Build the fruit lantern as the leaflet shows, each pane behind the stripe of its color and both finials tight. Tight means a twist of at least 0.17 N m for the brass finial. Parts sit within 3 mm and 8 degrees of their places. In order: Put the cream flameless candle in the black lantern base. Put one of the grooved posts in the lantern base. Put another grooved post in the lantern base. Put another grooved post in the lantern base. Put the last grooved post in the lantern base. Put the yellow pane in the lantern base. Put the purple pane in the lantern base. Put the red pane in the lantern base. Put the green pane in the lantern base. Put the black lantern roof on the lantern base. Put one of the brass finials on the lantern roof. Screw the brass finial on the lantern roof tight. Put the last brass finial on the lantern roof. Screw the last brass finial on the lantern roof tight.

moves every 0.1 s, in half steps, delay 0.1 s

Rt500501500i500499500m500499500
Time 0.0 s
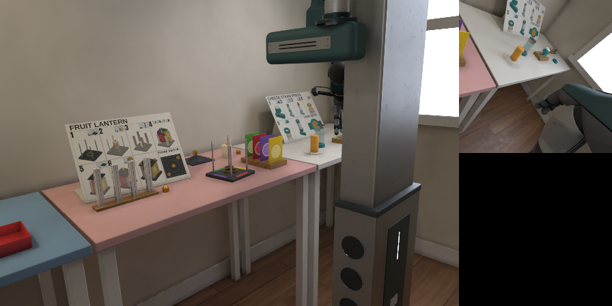C514 R598557563500600500545500589096t515488623i521606624m504606625e608426574

R491500514500494500500t500511501i500488501m500488500
R476500533500484500500t500512501i500486501
R455498553502476499500t500507501i500489500m500488500
R437496569502468499500t500506500m500495500
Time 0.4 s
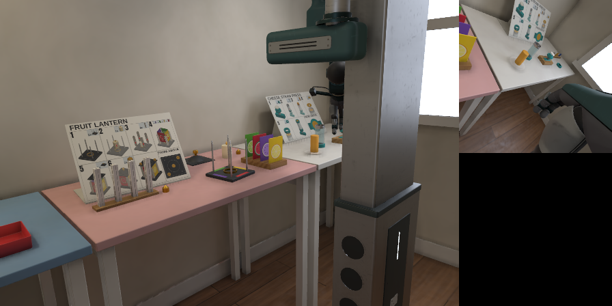C514 R595557568500600500538500593080t515499624i521593625m504595625e604425575

R424494571502466499500t500502500i500499500m501500500
R415492567502466499500t500508501i500496501m500499500
R408490561501466502500t500501500i500499500m500499500
R403490557501468502500t500504500i500497500m500498500
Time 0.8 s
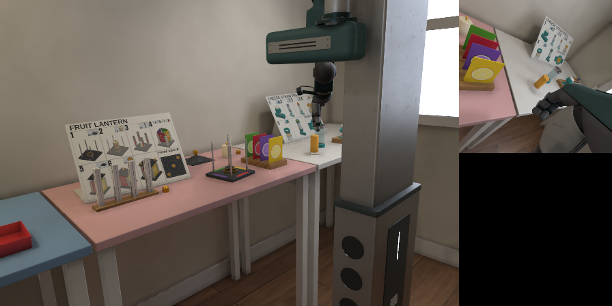C514 R577555584500600501510499599071t515504625i521588626m504592625e580418579

R400488550503468501500t500507500i500495500m500497500
R397486544503468501500t500499500i500502500m500499500
R395486536501470502500
R393484528501472502500
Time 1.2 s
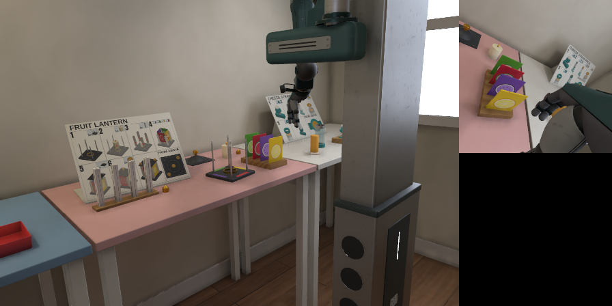C514 R559553593500600502490498599067t515507625i521587626m504590625e566415577

R392482522501472502500
R391480516503472501500
R391480507503472501500
R390480501501472502500
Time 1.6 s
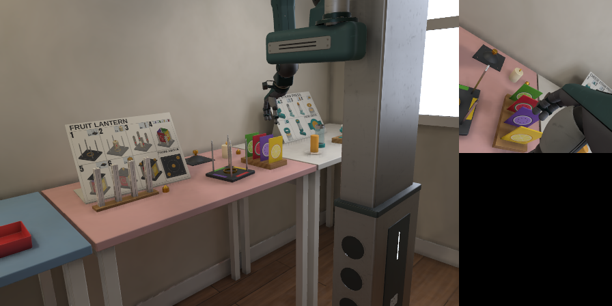C514 R537549597499600503469497595071t515504625i521590626m504590625e550410572

R391480494501474502500
R391476489501474502500
R393476481501474502500
R394474478501476502500
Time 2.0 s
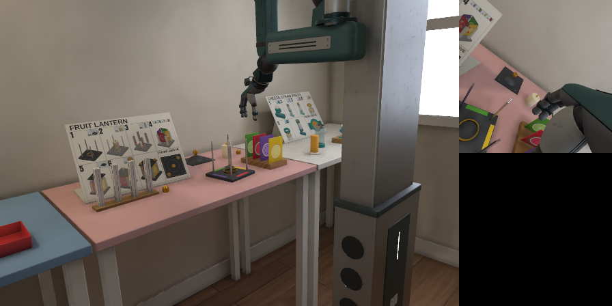C514 R511544596498600504449496586071t515504625i521590626m504590625e535405563

R397474470501476502500
R397474466501476502500
R400474459501476502500
R402474454501476502500
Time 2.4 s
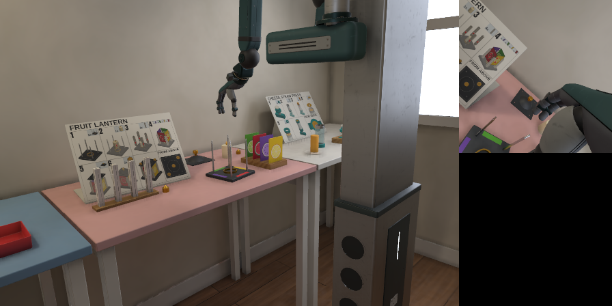C514 R490539589497600504435495576071t515504625i521590626m504590625e526402553

R404474449501476502500
R406472445501478502500
R411470440498478501500
R413470437498478501500
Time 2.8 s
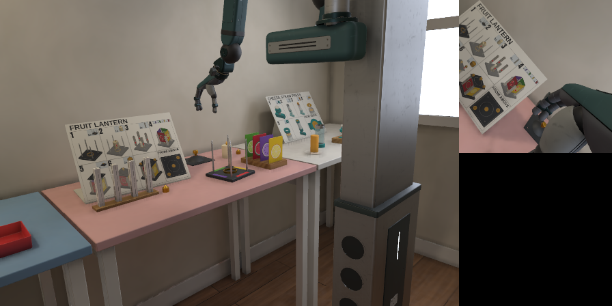C514 R473534580496600504424494565071t515504625i521590626m504590625e521399546

R419470431501478502500
R422470428501478502500
R425470424501478502500
R429470420499478503500
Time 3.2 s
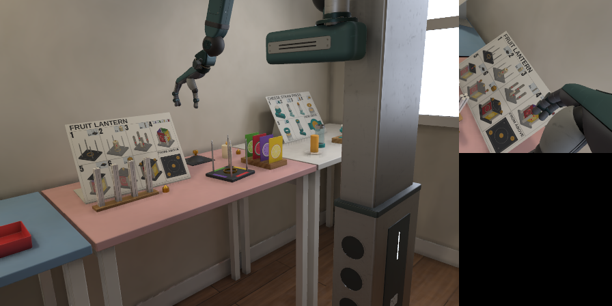C514 R456527566495600504415493552071t515504625i521590626m504590625e516396535

R430468417499480503500
R433468415498480501500
R440468414500478500500
R444468410501478502500
